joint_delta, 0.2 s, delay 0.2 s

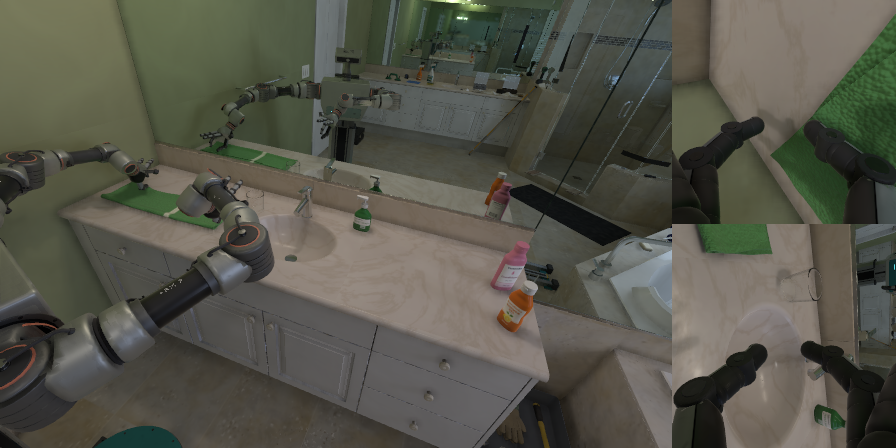R joints 98 13 -92 88 -126 54 -108, 673 107 191, 70 42 -57, 60 9 80, 29, tips 0 -24 145, 23 102 130, 0 22 147, -23 103 129. L joints 92 62 -110 44 -107 41 -138, 690 780 53, 47 53 -71, -52 -48 -71, 34, tips 0 27 145, 23 -102 129, 0 -25 147, -23 -102 129. Torso joints 700. Base. Camera 130 -734 795, 69 45 -57, 59 -80 7

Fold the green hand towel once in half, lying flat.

R500500500500500500500499t500500500i500501499m500500500r500499501 L489496501494501492503500t500500500i500500500m500500500r500500500 B500500500
